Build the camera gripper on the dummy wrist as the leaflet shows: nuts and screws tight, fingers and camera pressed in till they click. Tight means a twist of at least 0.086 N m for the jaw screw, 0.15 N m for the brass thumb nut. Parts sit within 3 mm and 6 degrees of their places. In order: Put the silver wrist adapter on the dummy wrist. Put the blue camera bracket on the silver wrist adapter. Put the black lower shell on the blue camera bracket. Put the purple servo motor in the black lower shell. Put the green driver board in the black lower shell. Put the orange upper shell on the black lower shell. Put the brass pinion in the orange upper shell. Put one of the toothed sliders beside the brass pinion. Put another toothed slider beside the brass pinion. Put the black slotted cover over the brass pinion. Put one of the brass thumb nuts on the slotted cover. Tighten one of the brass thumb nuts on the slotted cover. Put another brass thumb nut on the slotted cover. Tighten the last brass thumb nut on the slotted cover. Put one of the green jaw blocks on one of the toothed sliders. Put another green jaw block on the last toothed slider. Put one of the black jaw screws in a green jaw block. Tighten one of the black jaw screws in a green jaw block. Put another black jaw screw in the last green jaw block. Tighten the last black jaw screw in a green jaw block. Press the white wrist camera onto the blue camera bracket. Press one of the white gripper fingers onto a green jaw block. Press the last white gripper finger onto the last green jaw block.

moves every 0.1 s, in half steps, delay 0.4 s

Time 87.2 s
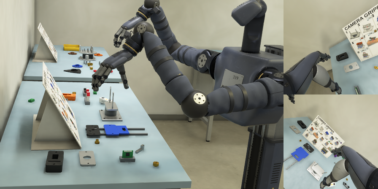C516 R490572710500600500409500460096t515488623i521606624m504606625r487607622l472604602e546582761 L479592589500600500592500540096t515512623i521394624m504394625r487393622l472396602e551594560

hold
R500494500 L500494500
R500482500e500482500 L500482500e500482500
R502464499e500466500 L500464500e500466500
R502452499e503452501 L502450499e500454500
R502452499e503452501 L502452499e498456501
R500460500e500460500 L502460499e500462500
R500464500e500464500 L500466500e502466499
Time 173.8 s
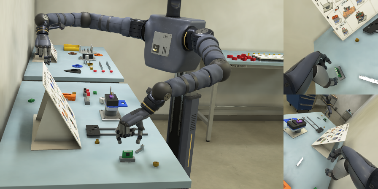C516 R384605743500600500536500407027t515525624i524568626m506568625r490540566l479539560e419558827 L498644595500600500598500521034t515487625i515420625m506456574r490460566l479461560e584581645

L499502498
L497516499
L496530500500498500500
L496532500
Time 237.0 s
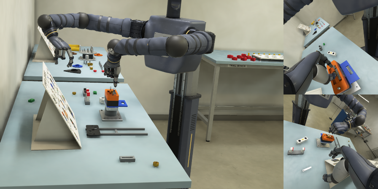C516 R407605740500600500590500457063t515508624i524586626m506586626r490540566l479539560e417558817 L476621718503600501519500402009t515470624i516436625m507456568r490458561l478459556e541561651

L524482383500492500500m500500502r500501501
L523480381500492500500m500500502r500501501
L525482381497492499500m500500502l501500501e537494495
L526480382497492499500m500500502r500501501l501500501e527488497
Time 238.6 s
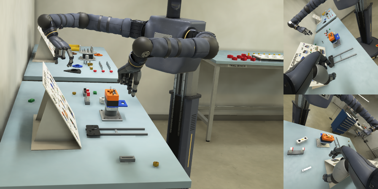C516 R407605739500600500590500457063t515508624i524586626m506586626r490540566l479539560e417558816 L497605624500600501541501409009t515471624i515436625m506457574r490460566l478461560e568559643

B490500473
L498498505 B485501461
R500498511 B485501461
B490500475
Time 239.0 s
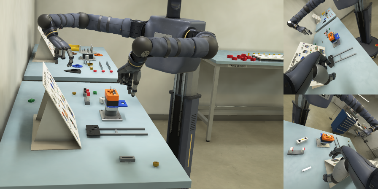C516 R407605739500600500590500457063t515508624i524586626m506586626r490540566l479539560e417558817 L497605624500600500540500408009t515471624i515436625m506457574r490460566l478461560e568559643

R501500497
R500502485 L503506486
hold
hold
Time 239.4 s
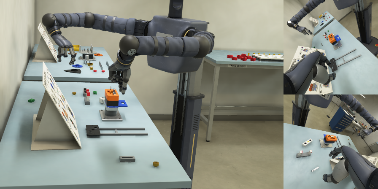C516 R408605757500600500585500448063t515508624i524586626m506586626r490540566l479539560e426558833 L486605634500600500531500405009t515471624i515436625m506457574r490460566l478461560e559559645

hold
hold
hold
hold
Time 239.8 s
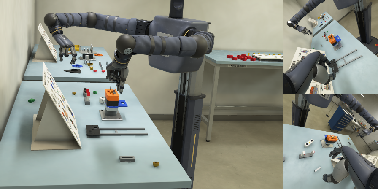C516 R409605758500600500585500447063t515508624i524586626m506586626r490540566l479539560e427558835 L485605634501600500530500405009t515471624i515436625m506457574r490460566l478461560e558559646

hold
hold
Ri499501500m500499500
Rt500495501i498506501m499488496
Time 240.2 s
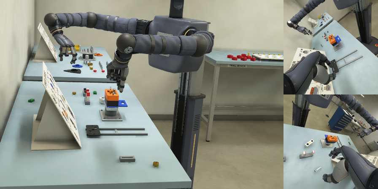C516 R409605760500600500585500447063t515508624i524586626m506586626r490540566l479539560e427558835 L485604636500600500530500405009t515471624i515436625m506457574r490460566l478461560e558559646

Rt500488500i495513500m498470481
Rt500483499i494516499m499464463
Rt501485498i494513497m501472460
Rt500491498m501487471
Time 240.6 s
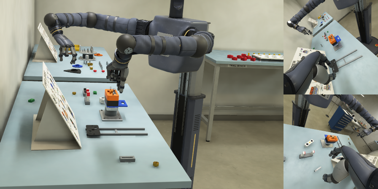C516 R409605759500600500585500447063t515508624i524586626m506585626r490540566l479539560e427558835 L485605635500600500530500405009t515471624i515436625m506457574r490460566l478461560e558559646

Ri498503499m501496487
Rm500498493
Rm500500496
Rm500500497
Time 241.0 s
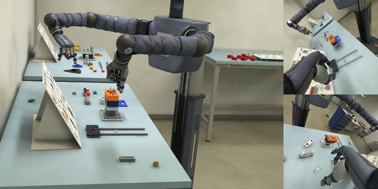C516 R409605759500600500585500447069t515491624i517602625m505548591r490540566l479539560e427558835 L485605635500600500530500405009t515471624i515436625m506457574r490460566l478461560e558559646

R505502502512512497500t500514502i499492502
R516504506535532491500t500517502i499489502
R523506508550546490500t500516501i500489501
R525504507555554492500t500511500i500489500
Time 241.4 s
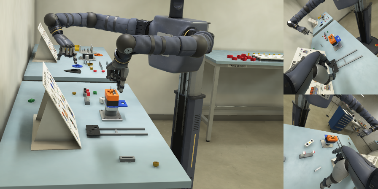C516 R409605759500600500585500447072t515488623i515606624m506543576r490540566l479539560e427558835 L485605635500600500530500405009t515471624i515436625m506457574r490460566l478461560e558559646

R524502505555556496500t500511500i500490500e498476479
R523502503554556499500t500514500i500489500e499472477
R520502502553558501500t500512500i500489500e499476478
R520502500552560504500t500510500i500490500e499480478
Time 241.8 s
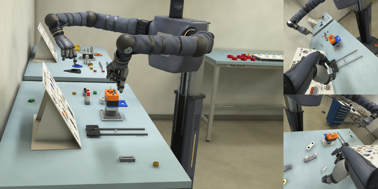C516 R412606761507598521573510432051t515503625i515595626m506544575r490540566l479539560e427557833 L485605635500600500530500405009t515471624i515436625m506457574r490460566l478461560e558559646

R518502497549562507500t500509500i500488500e501474478
R517502493547562513500t500501500i500494500e501476478
R514502492546562515500t501507498i501490498m500500499r500500499l500500499e502478480
R514504492545562518500t500502500i500496500r499500500l500499500e503476477
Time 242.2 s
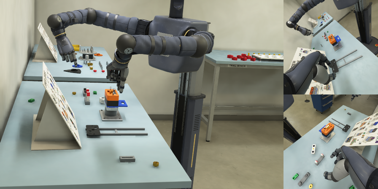C516 R417606763523582552541540418030t515517625i515582626m506544575r490540566l479539560e426552828 L485605635500600500530500405009t515471624i515436625m506457574r490460566l478461560e558559646

R509506492542564521500t501508498i501491498r500500499l500500499e504476479
R506508489539564525500t501517495i502483495m500500497r500500498l500500498e505474476
R505508487536564528500t500502500i500497500m500500501r500500501l500501500e506470473
R501508487535564531500t501508498i501493498m500500499r500500499l500500499
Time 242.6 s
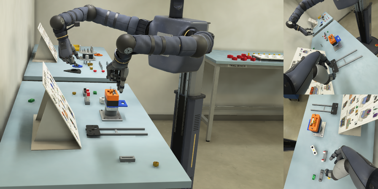C516 R421606763544565562499570428018t515524624i515571625m506543574r490540566l479539560e427547823 L485605635500600500530500405009t515471624i515436625m506457574r490460566l478461560e558558646

R499508487532566534500t499490503i498510503m500500502r500500501l500500501
R495510489531566537500r500500501
R492510491527564538500e504490479
R489508489524564542500e504490479
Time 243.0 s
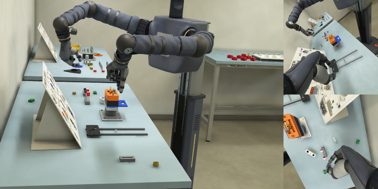C516 R424607760561557555458582461000t516537621i517557622m506543572r490540565l479539558e428541818 L485605635500600500530500405009t515471624i515436625m506457574r490460566l478461560e558559646

R485508491522564545500
R483506492518562547500
R480504493514562548500e505490481
R478500494513562551500e503496481
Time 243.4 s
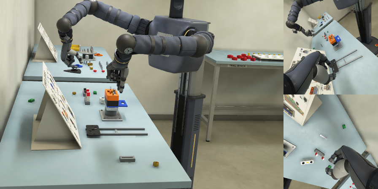C516 R423609757567564536429570507011t515528624i515566625m506543574r490540566l479539559e429537813 L485605635500600500530500405009t515471624i515436625m506457574r490460566l478461560e558559646

R476500495510562554500e508488477
R474496496507560556500
R473490498503558558500
R473486498499558559500
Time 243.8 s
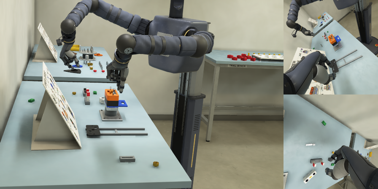C516 R419611754554582517423541550013t515527624i515567625m506543574r490540566l478539559e430534808 L485605635500600500530500405009t515471624i515436625m506457574r490460566l478461560e558559646

R480488500498544546500
R489494500499522524500
hold
hold
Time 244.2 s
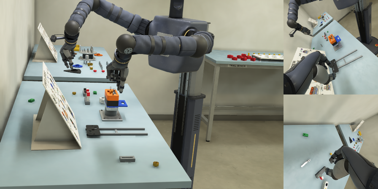C516 R412611753521598503443510582013t515527624i515567625m506543574r490540566l478539559e432531803 L485605635500600500530500405009t515471624i515436625m506457574r490460566l478461560e558559646

hold
R501530502
R501562502
R500586500e478558490
